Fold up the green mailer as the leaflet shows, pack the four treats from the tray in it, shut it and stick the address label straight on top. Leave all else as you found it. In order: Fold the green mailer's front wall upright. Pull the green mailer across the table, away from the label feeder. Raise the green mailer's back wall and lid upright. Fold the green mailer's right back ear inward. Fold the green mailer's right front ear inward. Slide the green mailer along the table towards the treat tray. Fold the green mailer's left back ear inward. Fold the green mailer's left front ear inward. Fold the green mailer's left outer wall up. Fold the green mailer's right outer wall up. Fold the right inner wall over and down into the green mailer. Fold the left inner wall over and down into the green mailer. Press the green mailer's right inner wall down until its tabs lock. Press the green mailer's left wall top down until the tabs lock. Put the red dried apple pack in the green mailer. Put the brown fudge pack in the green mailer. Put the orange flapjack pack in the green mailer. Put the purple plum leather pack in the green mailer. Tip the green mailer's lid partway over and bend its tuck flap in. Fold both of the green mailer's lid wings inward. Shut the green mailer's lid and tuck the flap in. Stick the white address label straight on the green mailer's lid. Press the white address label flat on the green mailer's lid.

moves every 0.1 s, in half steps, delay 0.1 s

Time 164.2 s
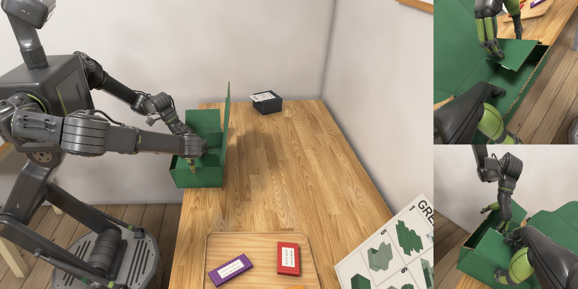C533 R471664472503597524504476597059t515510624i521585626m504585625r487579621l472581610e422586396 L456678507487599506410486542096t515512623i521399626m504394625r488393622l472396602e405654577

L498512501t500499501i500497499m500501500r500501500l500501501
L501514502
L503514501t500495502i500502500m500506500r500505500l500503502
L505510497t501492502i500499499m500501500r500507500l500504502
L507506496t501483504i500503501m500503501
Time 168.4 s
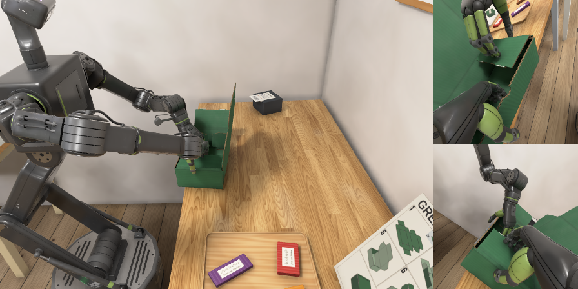C533 R471664472502597524504476597058t515510624i521585626m504583625r487579621l472581610e422586396 L464682508490599508425487565072t515497624i521408625m504411625r488408622l473407608e407651579

Lm500497500
hold
L496506505501502502500
L497506507501506502500m500496501
L499506506502510503500
L499506506502512503500i500503501
L499506506501510502500m500496501
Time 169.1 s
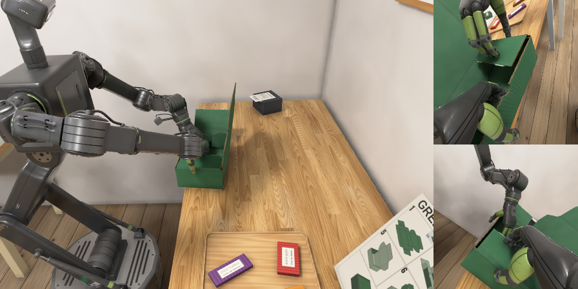C533 R471664472502597524504476597058t515510624i521585626m504583625r487579621l472581610e422586396 L464682508491599509428487568072t515497624i521409625m504411625r488408622l473407608e407651580

hold
Lm500495500
hold
Li500503500
R498500501
R497506502496502501500 Lt499501500
R497510502494504502500
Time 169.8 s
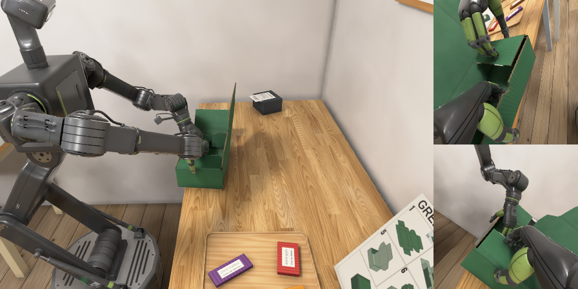C533 R471664472502597524504476597058t515510624i521585626m504583625r487579621l472581610e422586396 L464682509492599509430488571073t515497624i521410626m504409625r488408622l473407608e408650580

R498510501494504502500
R497508499497504502500 Lt499500500i500502500m500497501
R497504499m500499500
hold
Rt500499500m500501500r500506500l500506500 Lt500499500
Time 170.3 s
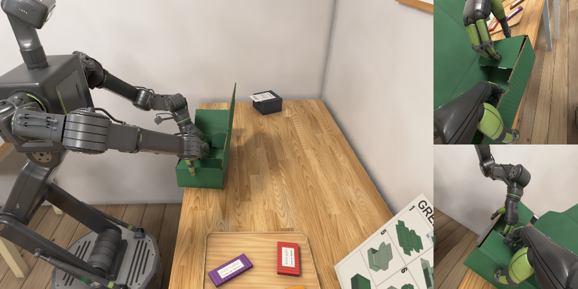C533 R471667472501598520507480598058t515511624i521585626m504583625r487579621l472581610e423586397 L464682509492599509430488571073t515498624i521411626m504409625r488408622l473407608e408650580

Li500499500
R498502501 Li500498500
R498510501497502499500t500498500i500499500m500501500r500502500 Lt500499500m499498501
R498516501496504501500t500499500
R498516501496506501500
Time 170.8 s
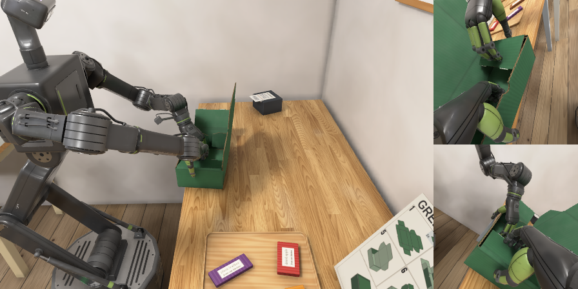C533 R471668472502598519508481598060t515510624i521585626m504584625r487585621l472587610e423586397 L464682509492599509430488571073t515497624i521410626m504409625r488408622l473407608e408650580

R498514501
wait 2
Rm500501501
Ri500501500
R498502501497502499500 Lm500498501
R498510501m500499500
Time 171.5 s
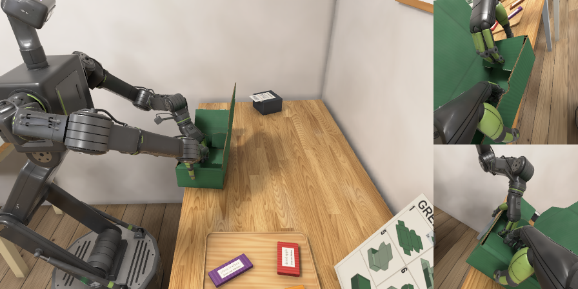C533 R471670472502598518510482598060t515509624i521584625m504586626r487585621l472587610e423586398 L464682509492599509430488571073t515497624i521409626m504409625r488408622l473407608e408650580

R498514501496504501500
R499516498496506501500i499500500m500499499
R499512498 Lm500499501
Lt500501500
R500502500m500499500
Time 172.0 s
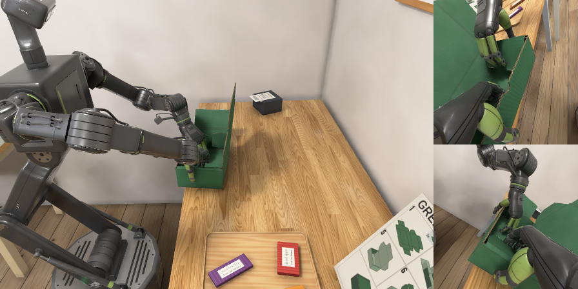C533 R471674471502599515514485598060t515509624i521585625m504585625r487585621l472587610e424587399 L464682509492599509430488571073t515497624i521409626m504409625r488408622l473407608e408650580

Ri500499500 Lm499499500
R498500501
Rt500502500i500500499r500499500
R499500498497500499500t500504500i500498500r500495500l500495500
Rt501508500i500496500m500498500 Lt500499500
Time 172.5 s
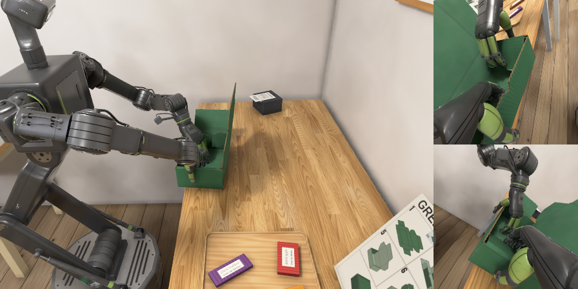C533 R471674471502599515514485598059t515510624i520585625m504584625r487584621l472587610e424587399 L464682509492599509430488571074t515498624i521409626m504409625r488408622l473407608e408650580

R501502497496500501500
R501504494494500502500t500507500i500496500m500497500r500497500l500497500e502502506
R501504494494500502500i500495500m500497500r500497500l500497500 Le506500501
R500504493494502502500t499505500i500495500m500496500r500496500l500497500e502500503
R501502494493500500500i500495500m500496500r500496500l500497500 Lm500500501
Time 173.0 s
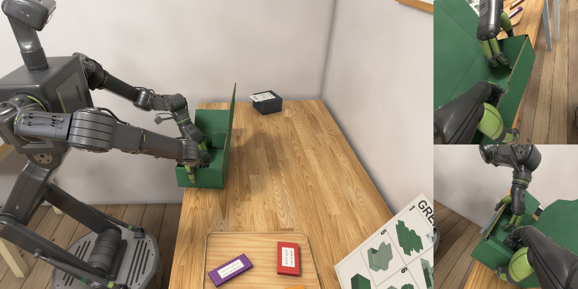C533 R471675470501599511514489598048t515518624i521581625m504581625r487578621l472579610e424587400 L464682509492599509431488571073t515497624i521409625m504408625r488408622l473407608e408651581

R498504494493500500500t500505499i500495500m500496500r500496500l500497500e501502502
R499502491493500500500t500505499m500496500r500499500l500497500
R498502489494500502500i500495500r500499500l500497500
R499500491494500502500t500504500m500496500l500497500e501498502
R499502491493500500500i500495500
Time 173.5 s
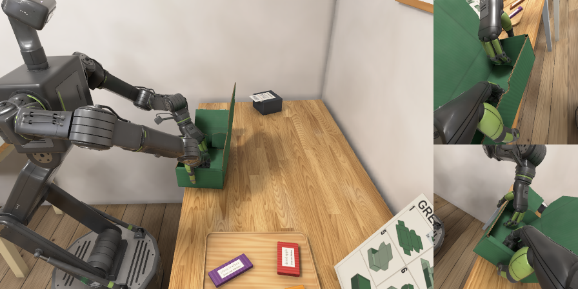C533 R471676468501600504514496599038t515524623i521577626m504577625r487576622l472575610e425586401 L465682509492599509430488571073t515497624i521409626m504409625r488408622l473407608e408650581

R499502491493500500500t500503500m500496500r500499500l500498500e500502500 Lm500501501
R498500494i500495499m500496499l500497500
Rt500503499i500495499m500496499r500499500
R499498498498500501500i500495499m500496499l500497500
R499498498t500503499i500495499r500499500
